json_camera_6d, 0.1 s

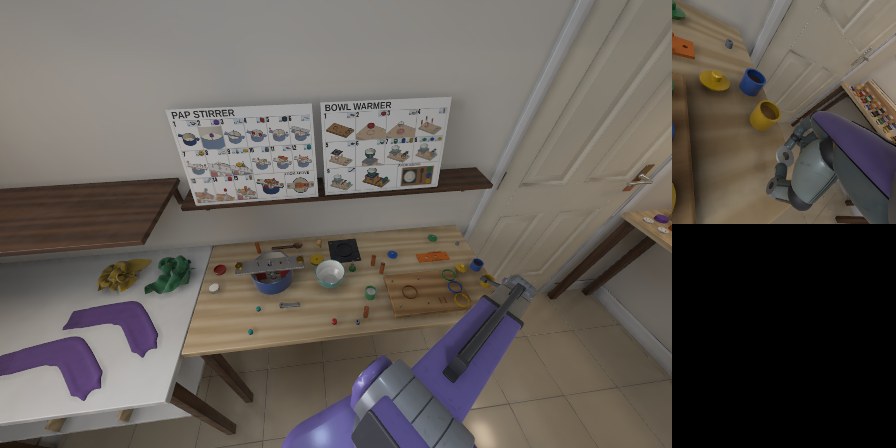R 607 276 966, 0 73 69, 69 -50 53, 5, tips 18 29 104, 18 66 105, 6 32 74, -8 28 68, -17 31 60. Base. Camera 893, 0 -73 -69
{"arm": {"position": [0.607, 0.276, 0.966], "rotation": [-0.723, -0.476, 0.502, 0.691, -0.495, 0.526], "gripper": 0.005, "thumb": [0.018, 0.029, 0.104], "index": [0.018, 0.066, 0.105], "middle": [0.006, 0.032, 0.074], "ring": [-0.008, 0.028, 0.068], "little": [-0.017, 0.031, 0.060]}, "base": [0.000, 0.000, 0.000]}

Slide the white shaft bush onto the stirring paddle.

{"arm": {"position": [0.606, 0.271, 0.961], "rotation": [-0.723, -0.476, 0.501, 0.691, -0.494, 0.527], "gripper": 0.000, "thumb": [0.018, 0.032, 0.103], "index": [0.019, 0.062, 0.104], "middle": [0.006, 0.032, 0.074], "ring": [-0.008, 0.028, 0.066], "little": [-0.016, 0.031, 0.061]}, "base": [0.000, 0.000, 0.000]}
